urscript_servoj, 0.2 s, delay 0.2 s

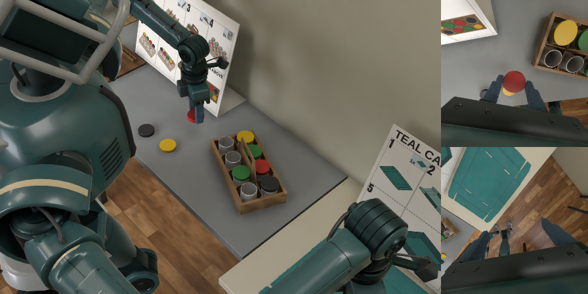R joints 94 55 -75 84 -89 108 -150, 500 -344 343, 0 0 -100, 0 -100 0, 110. L joints 18 88 -43 128 72 -72 57, 294 362 109, 0 0 -100, 25 -97 0, 47. Torso joints 441. Base. Camera 269 -727 1124, 6 68 -73, 100 -8 1
servoj([1.6490, 0.9532, -1.3166, 1.4736, -1.5549, 1.8916, -2.6116]) # right
rq_move(0) # right
servoj([0.3143, 1.5324, -0.7549, 2.2406, 1.2536, -1.2557, 0.9969]) # left
rq_move(146) # left
set_torso([0.441])
set_base([0.000, 0.000, 0.0000])

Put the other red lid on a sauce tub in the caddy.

servoj([0.5037, 1.1417, -0.7363, 2.1749, 1.1540, -1.6333, 1.0998]) # left
rq_move(156) # left
set_base([0.000, 0.000, -0.0001])
